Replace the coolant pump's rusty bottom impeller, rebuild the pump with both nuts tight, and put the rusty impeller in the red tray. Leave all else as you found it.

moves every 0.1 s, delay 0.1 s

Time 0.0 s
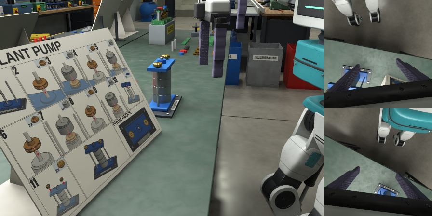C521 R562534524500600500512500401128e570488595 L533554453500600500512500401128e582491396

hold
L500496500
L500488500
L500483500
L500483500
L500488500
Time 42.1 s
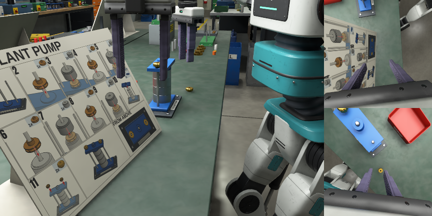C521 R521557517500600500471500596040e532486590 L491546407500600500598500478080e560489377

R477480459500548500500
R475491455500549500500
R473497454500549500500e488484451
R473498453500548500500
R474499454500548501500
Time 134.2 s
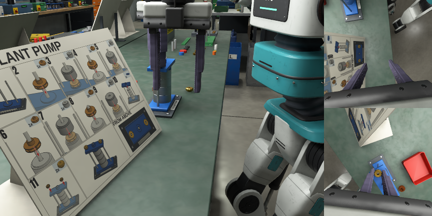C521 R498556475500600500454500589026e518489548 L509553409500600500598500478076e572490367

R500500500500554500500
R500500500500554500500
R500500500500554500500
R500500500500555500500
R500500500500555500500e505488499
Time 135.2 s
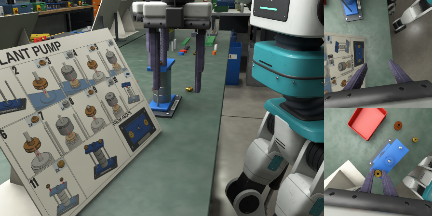C521 R498556475500600500595500532026e521480546 L509553409500600500598500478076e572490367

hold
R500500500500500500515
R500500500500500500509
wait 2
R500500500500496500500
R500500500500477500500
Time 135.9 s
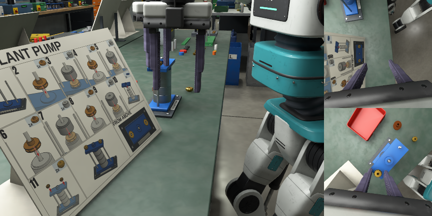C521 R498556475500600500595500532035e521480546 L509553409500600500598500478076e572490367

R500500500500456500500
R500500500500447500500
R500500500500446500500
R500500500500446500500
R500500500500446500500
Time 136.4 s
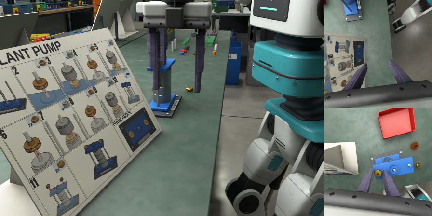C521 R499556475500600500538500593035e519485547 L509553409500600500598500478076e572490367

R500500501500446500500
R500500500500446500500e498506501
R500500500500446500500
R500500499500446500500
R499500500500446500500
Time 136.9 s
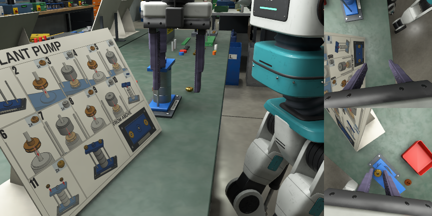C521 R499556475500600500440500580035e517490547 L509553409500600500598500478076e572490367

R500500500500446500500
R500500500499446500500
R501501500500446500500
R500500501500446500500
R500500500500445500500
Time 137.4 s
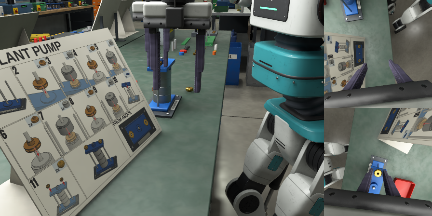C521 R499556475500600500401500489035e516494548 L509553409500600500598500478076e572490367

R499500500500446500500e500502500
R500500500500446500500
R500500500500446500500
R500500500500446500500
R500500500500446500500
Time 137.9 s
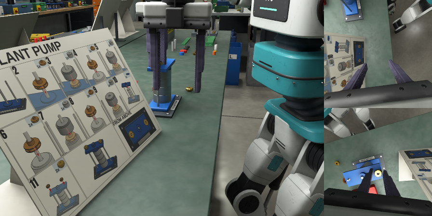C521 R498556475500600500458500409035e516497548 L509553409500600500598500478076e572490367

R500500500500446501500
R500500500500445501500
R500500500500449500500
R500501500501469500500
hold
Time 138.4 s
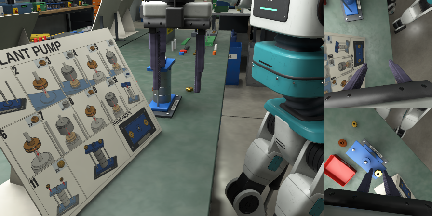C521 R498556475500600500551500414035e515499548 L509553409500600500598500478076e572490367

R500500500500498500500
hold
hold
R500500500500501500465
hold
